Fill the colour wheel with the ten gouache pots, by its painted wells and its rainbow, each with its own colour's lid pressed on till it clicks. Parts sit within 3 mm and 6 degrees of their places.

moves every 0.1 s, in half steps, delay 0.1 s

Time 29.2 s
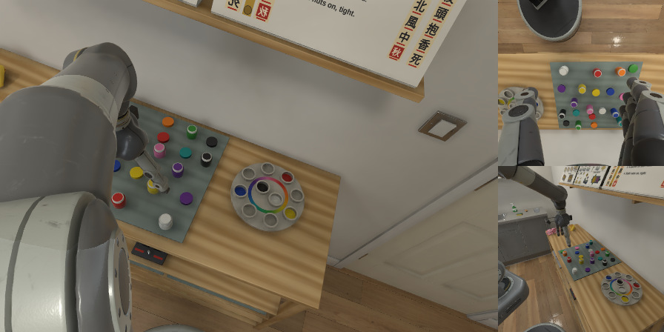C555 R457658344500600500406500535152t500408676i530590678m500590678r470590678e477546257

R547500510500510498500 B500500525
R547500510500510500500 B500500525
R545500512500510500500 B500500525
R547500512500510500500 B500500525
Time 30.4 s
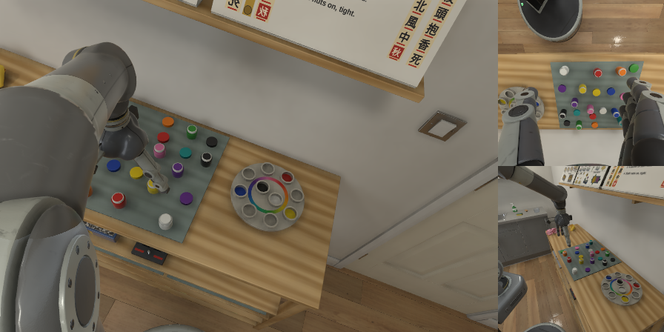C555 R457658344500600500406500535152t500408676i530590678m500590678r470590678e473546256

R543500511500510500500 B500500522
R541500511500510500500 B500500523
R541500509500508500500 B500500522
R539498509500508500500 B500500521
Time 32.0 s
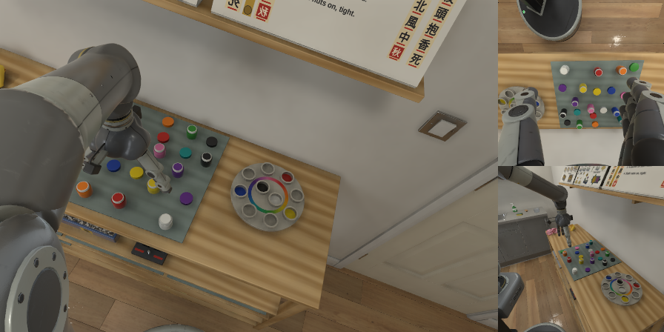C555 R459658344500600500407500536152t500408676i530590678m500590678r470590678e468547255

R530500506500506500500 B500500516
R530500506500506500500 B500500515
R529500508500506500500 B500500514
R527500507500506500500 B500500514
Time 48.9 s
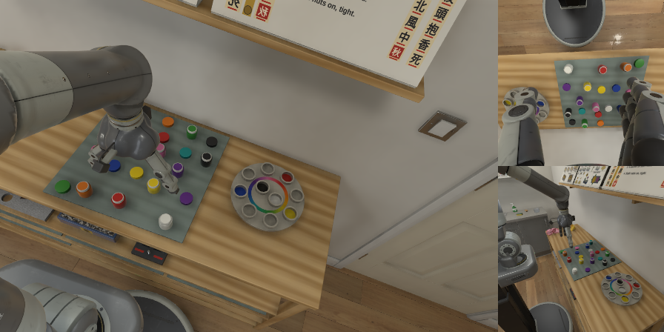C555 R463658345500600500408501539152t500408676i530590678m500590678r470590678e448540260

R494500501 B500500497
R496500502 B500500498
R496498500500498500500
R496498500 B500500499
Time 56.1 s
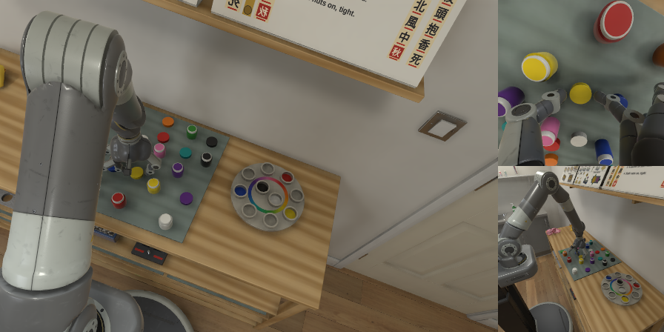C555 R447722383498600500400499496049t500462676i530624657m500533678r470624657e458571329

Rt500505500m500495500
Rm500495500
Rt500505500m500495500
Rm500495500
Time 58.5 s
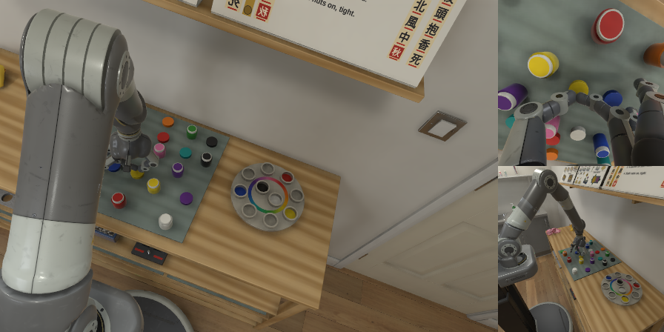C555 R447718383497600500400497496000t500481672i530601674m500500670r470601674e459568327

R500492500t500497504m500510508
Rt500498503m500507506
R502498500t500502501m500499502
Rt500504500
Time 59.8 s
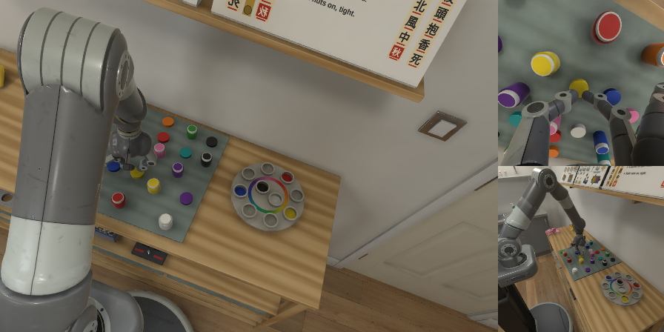C555 R447716383497600500400497496011t500481676i530625657m500516678r470625657e460567325

R500504500500500496500
R500502500500500496500
R500502500
R500502500500500498500
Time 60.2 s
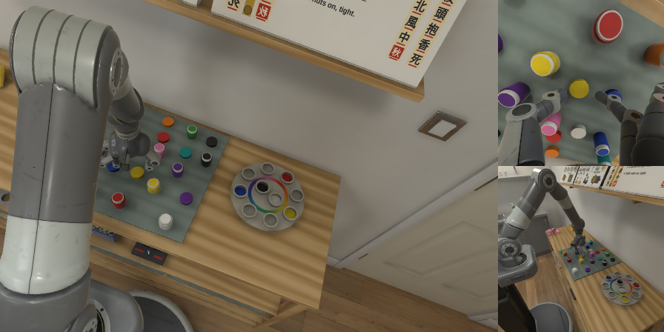C555 R447717383499600500400499496052t500461676i530625657m500537678r470625657e457567326

hold
hold
R500502500
R500504500
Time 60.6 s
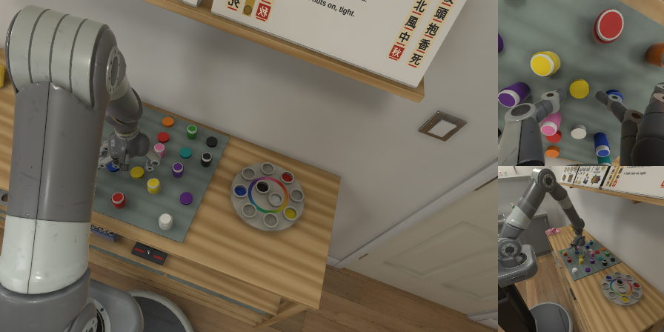C555 R447717383500600500400500496054t500460676i530625657m500537678r470625657e457568326

R500508500
R500510500
R500514498
R500516498
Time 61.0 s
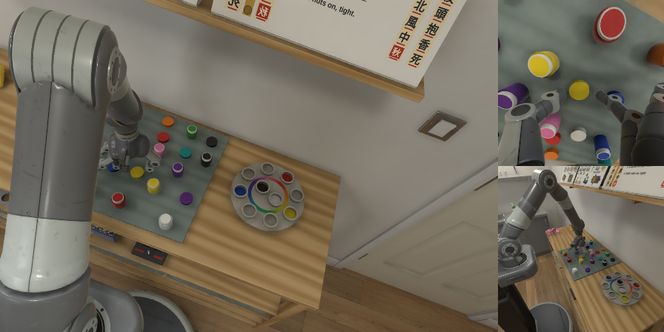C555 R447719383500600500400500496054t500460676i530625657m500537678r470625657e456569327

R500516500
R500512502
R500508500
R502504498
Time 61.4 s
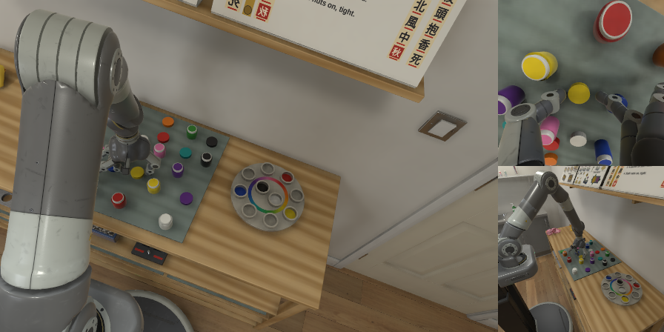C555 R447722383500600500400500496054t500460676i530625657m500537678r470625657e456571329

hold
R500502500
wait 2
Rt500504500m500496500
Rt500505500m500495500
hold
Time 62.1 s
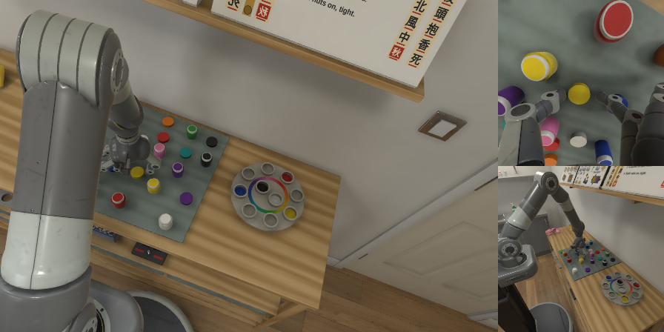C555 R447723383500600500400500496054t500460676i530625657m500537678r470625657e457571329

Rt500505500m500495500
Rt500505500m500495500
Rt500505500m500495500
Rt500505500m500495500
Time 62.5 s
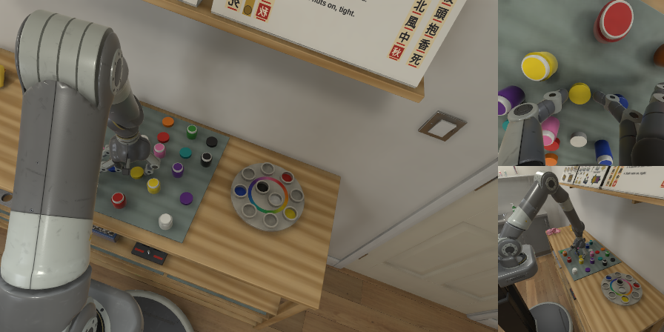C555 R447723383500600500400500496043t500465676i530625657m500532678r470625657e456571329

Rt500505500m500495500
Rt500501500m500499500
Rt500503499i500498501m500494499r500498501
Rt500506498i500494505m500491497r500494505
R500500498i500493506r500493506
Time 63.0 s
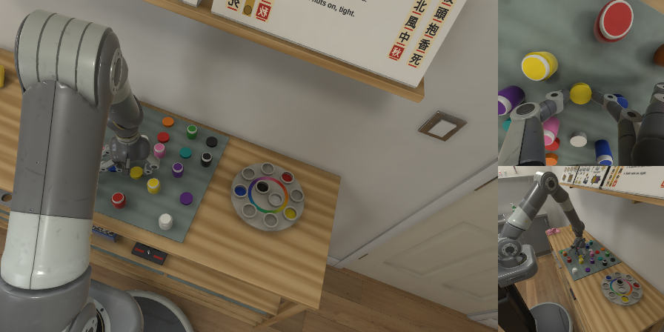C555 R447722383500600500400500496038t500468676i530623658m500529678r470623658e456571329

R500494498t500507498i500492506m500491497r500492506
R500490500i500492506m500491498r500492506
R500486500i500492506r500492506
R500482502i500492505r500492505
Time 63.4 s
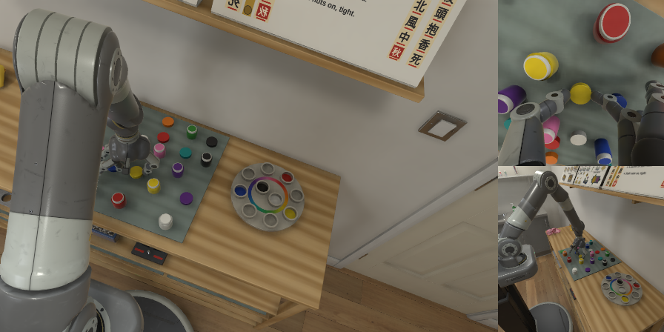C555 R447721383500600500400500496036t500469676i530614666m500528678r470614666e456570329

R500480502i500492505r500492505
R500482500t500506499i500492505r500492505
R500484498i500492505r500492505
R500482500i500492504r500492504
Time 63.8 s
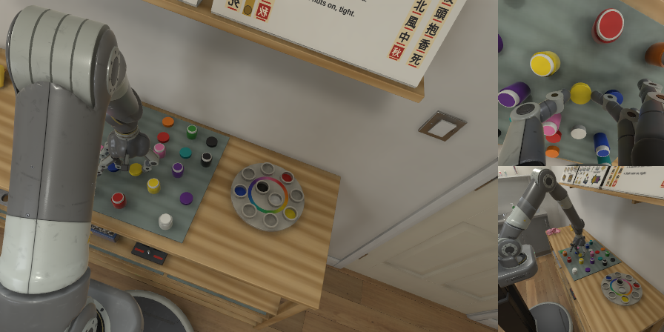C555 R447717383500600500400500496036t500469676i530605672m500528678r470605672e457568326

R500482500
R500482498
R500486498i500496501r500496501
R500488500
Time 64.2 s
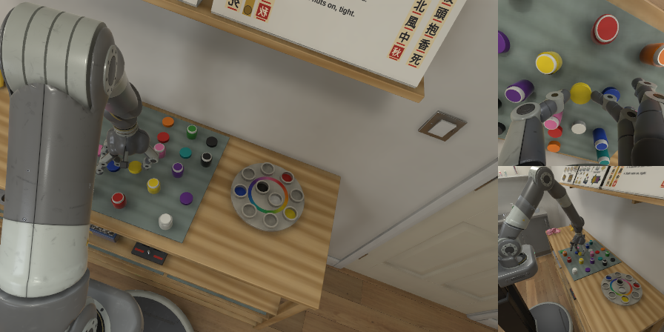C555 R447713383500600500400500496036t500469676i530597675m500528678r470597675e457565324

R500492502
R500494500
hold
hold
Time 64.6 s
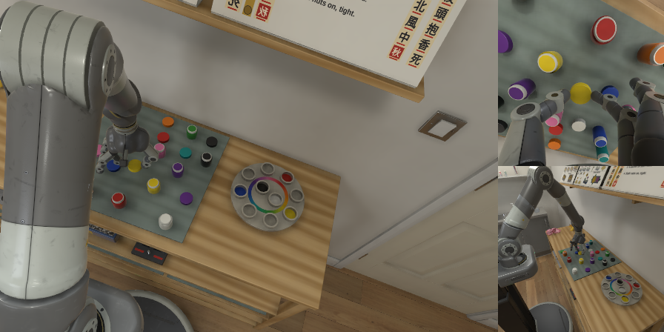C555 R447711383500600500400500496036t500469676i530594676m500528678r470594676e457564323

R500500500
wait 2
R504500497500504500500
R509500493500506500500
R516498488500512500500
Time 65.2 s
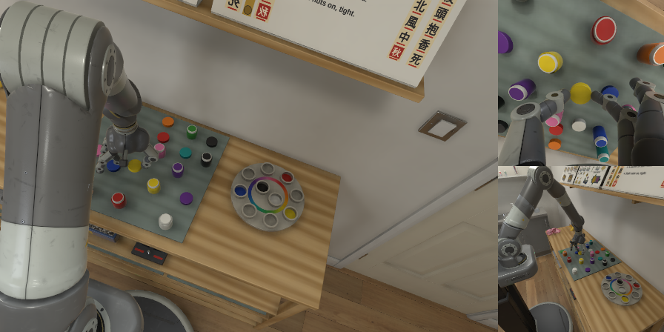C555 R447711383500600500400500497036t500469676i530594676m500528678r470594676e457564322

R522496483500518500500e495490489
R531496478500524500500
R536498472500528500500
R540498469500530500500
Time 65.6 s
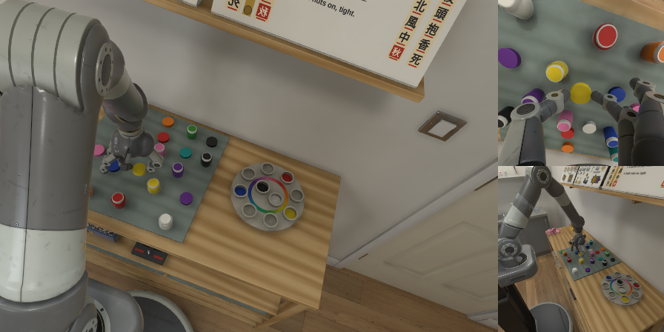C555 R452711379500600500401500510036t500469676i530594676m500528678r470594676e457562320

R540496471500528500500
R533496476500524500500
R525498479498520500500
R518498486498514500500
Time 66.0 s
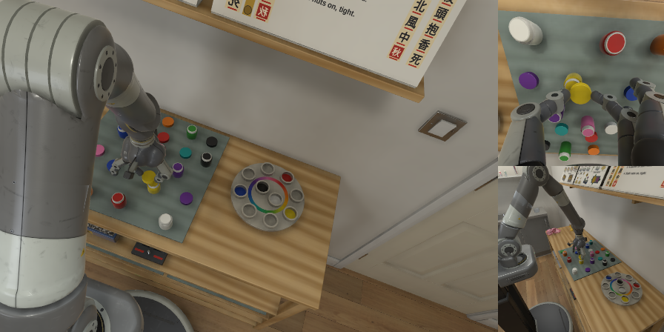C555 R460710373500600500405500531036t500469676i530594676m500528678r470594676e459560316

R511498491500508500500
R505500495500504498500
R502500498
hold
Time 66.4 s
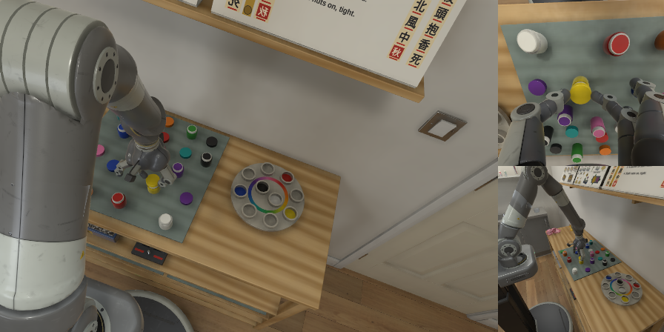C555 R463710370501600500408501538036t500469676i530594676m500528678r470594676e459559315

hold
hold
R500502502
R500506502
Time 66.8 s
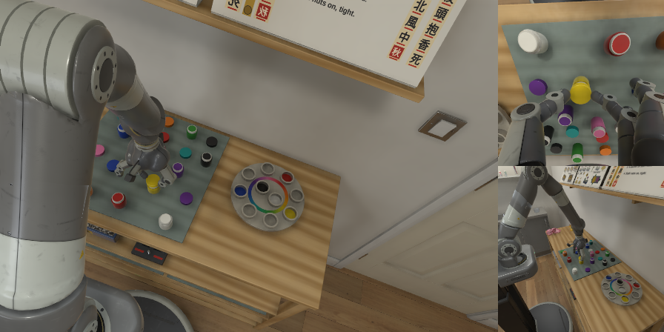C555 R463710370501600500408501538036t500469676i530594676m500528678r470594676e459559315

R500506500
R500506500
R500506500
R500506500
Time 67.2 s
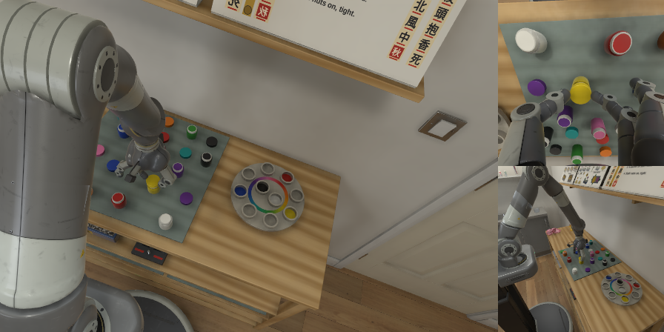C555 R463711371501600500408501538036t500469676i530594676m500528678r470594676e459560316

R500506500
R500506500
R500506500
R500506500
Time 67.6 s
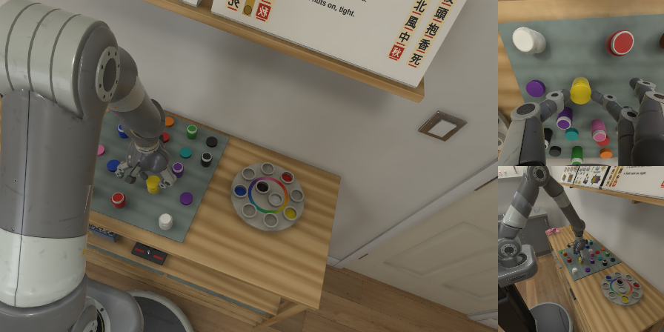C555 R463713371501600500408501538036t500469676i530594676m500528678r470594676e459560317

R500504500
R502502500
hold
R500502500
hold
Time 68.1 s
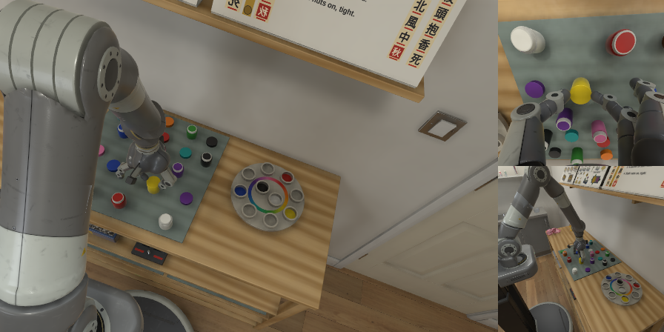C555 R463714371501600500408501538036t500469676i530594676m500528678r470594676e460561318

hold
R500502500
R500504500
R500506500
R500508500
hold
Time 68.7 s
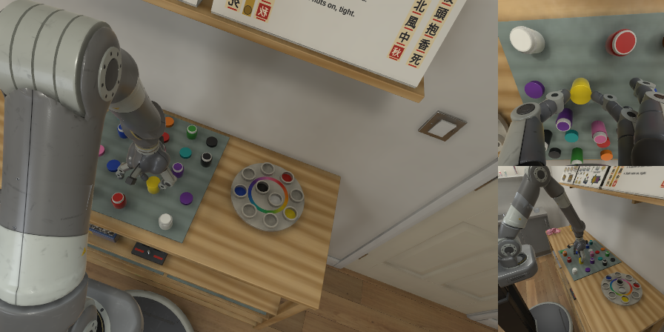C555 R463714371501600500408501538036t500469676i530594676m500528678r470594676e459561318

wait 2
R500506500t500512497i500505498m500482495r500505498
R500508500t500520493i500506498m500471489r500506498
R500510500500500502500t500524491i500503499m500465485r500503499
R500510500i500499501m500465485r500499501
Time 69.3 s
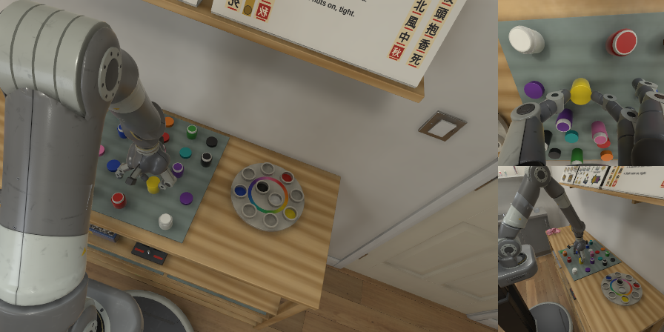C555 R463715371501600500408501538035t500469675i530599674m500528677r470599674e459561319

R500510500i500497502r500497502
R500512500i500497501r500497501
Ri500497501r500497501
hold
hold
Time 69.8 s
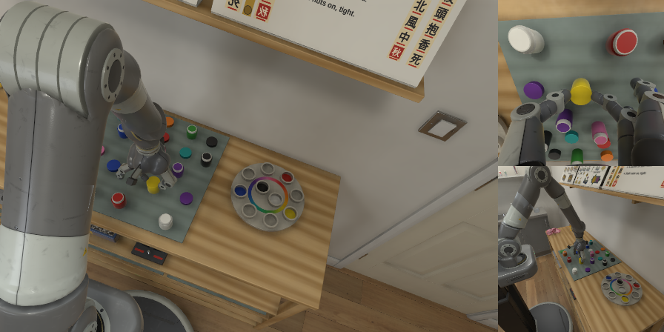C555 R464715371500600500408500538035t500470675i530595676m500528677r470595676e460562319

hold
hold
R500512500
R500514500
R500516500
R500518500
hold
R500516500
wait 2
R500512500t500520494m500470489
R500508500t500518495m500473491
R500504500t500516495m500476492
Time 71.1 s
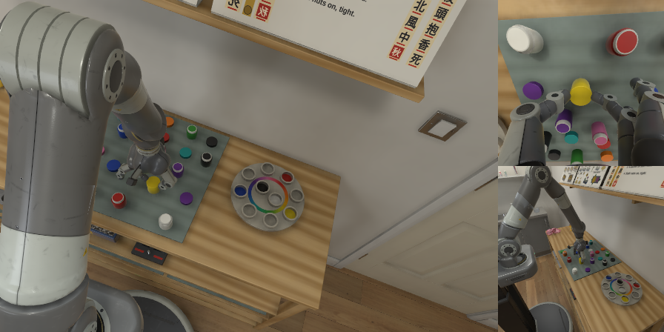C555 R463715371500600500408500538035t500470675i530595676m500527677r470595676e460562319

R500498498t500515496m500478493
R500494500t500514496m500479494
R500492500m500480494
R500488500t500513497
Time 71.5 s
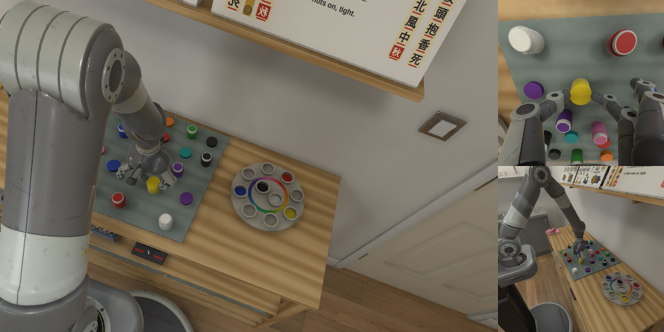C555 R463714371500600500408500538036t500469675i530595676m500528677r470595676e460561318

R500486500m500481494
R500484500t500512497
R500484500
R500484500
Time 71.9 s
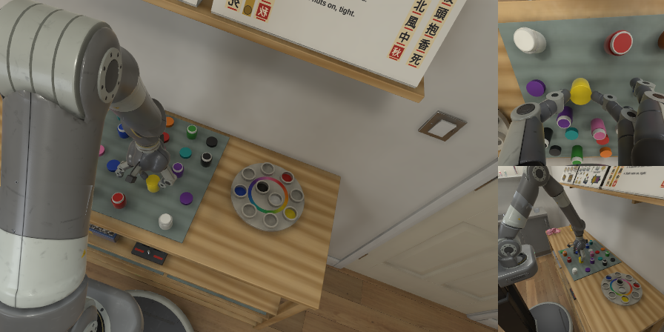C555 R463711371500600500408500538036t500469676i530595676m500528678r470595676e460560316

R500486500
R500490500
R500494500
R500496500
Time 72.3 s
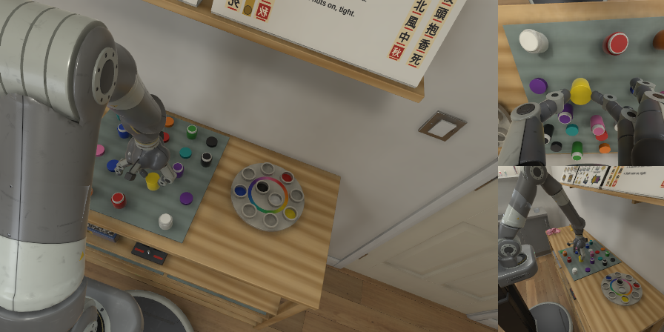C555 R463708371500600500408500538036t500469676i530595676m500528678r470595676e460558314

hold
hold
hold
R500494500
R502484498
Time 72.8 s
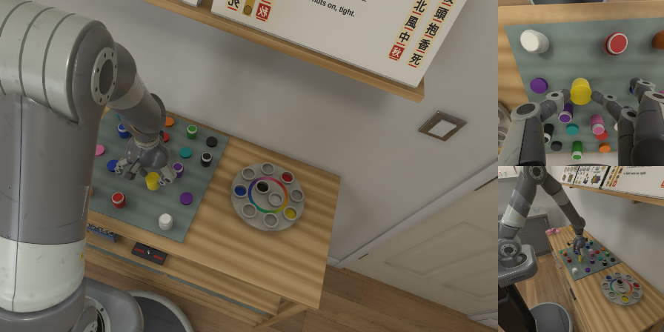C555 R463708371500600500408500538036t500469676i530595676m500528678r470595676e460558314

R506474499
R514468498
R533474496
R555484495
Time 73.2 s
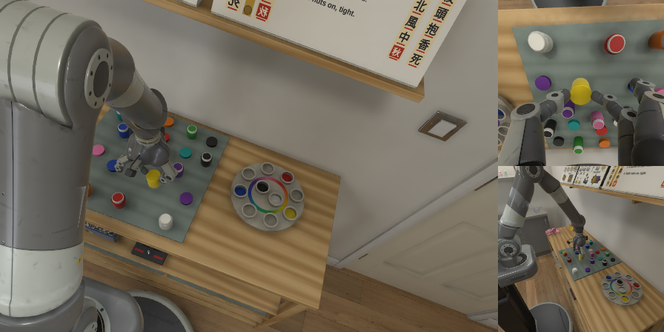C555 R465703370500600500408500538036t500469676i530595676m500528678r470595676e460555310

R574494491
R582500490m500482495
R586502488
R586502488
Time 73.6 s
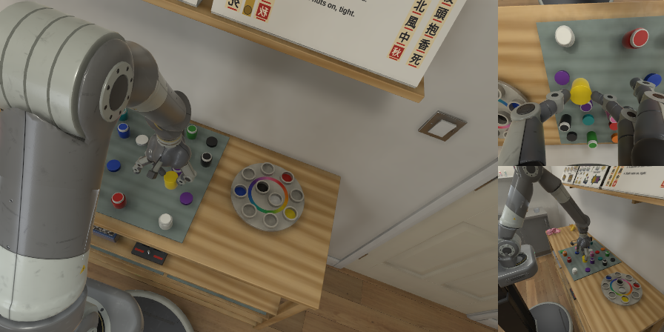C555 R480701369500600500408500538036t500469676i530595676m500528678r470595676e466555308

R586500490m500482494
R586498490
R586498490
R586498488
